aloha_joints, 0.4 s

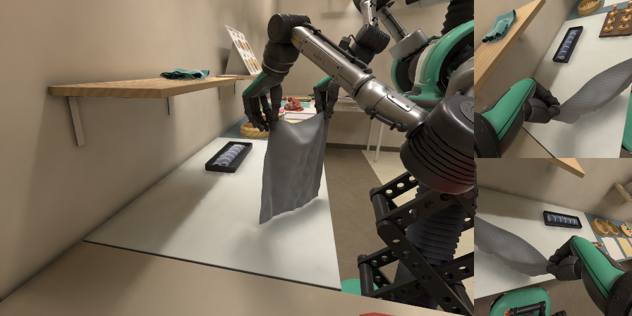R joints 147 6 -109 121 103 -74 137, 323 65 273, -2 16 -99, 88 -47 -9, 0, tips 15 41 125, 20 51 126, 5 48 126, -12 47 122, -28 49 109. L joints 46 64 -19 116 86 -88 7, 440 247 273, -15 -5 -99, -83 55 10, 0, tips 15 -40 125, 23 -50 126, 4 -48 126, -13 -47 122, -28 -49 109. Torso joints 280. Base. Camera 288 868 406, 34 -88 -33, -93 -36 0
[0.800, 1.117, -0.339, 2.030, 1.495, -1.534, 0.129, 0.00, 0.015, -0.040, 0.125, 0.023, -0.050, 0.126, 0.004, -0.048, 0.126, -0.013, -0.047, 0.122, -0.028, -0.049, 0.109, 2.561, 0.099, -1.903, 2.116, 1.798, -1.293, 2.396, 0.00, 0.015, 0.041, 0.125, 0.020, 0.051, 0.126, 0.005, 0.048, 0.126, -0.012, 0.047, 0.122, -0.028, 0.049, 0.109, 0.280, 0.000, 0.000, 0.000]

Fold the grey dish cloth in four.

[0.836, 1.046, -0.420, 1.982, 1.404, -1.536, 0.119, 0.00, 0.017, -0.062, 0.116, 0.020, -0.037, 0.120, 0.004, -0.042, 0.122, -0.013, -0.047, 0.122, -0.028, -0.050, 0.109, 2.524, 0.129, -1.959, 2.117, 1.760, -1.269, 2.359, 0.01, 0.017, 0.062, 0.116, 0.019, 0.037, 0.120, 0.005, 0.042, 0.122, -0.012, 0.047, 0.122, -0.028, 0.049, 0.109, 0.280, 0.000, 0.000, 0.000]
